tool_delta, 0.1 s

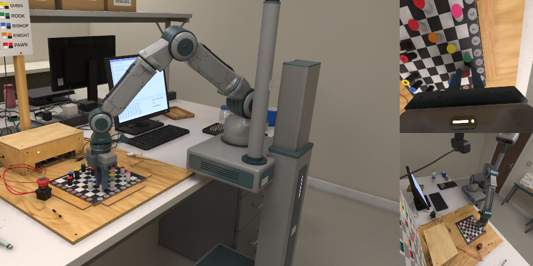R -298 584 1119, -1 100 -1, 75 0 -66, 23. Base. Camera 622, 2 33 95, 100 -6 0

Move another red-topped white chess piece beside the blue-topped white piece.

R500500500500500500477 B500500500
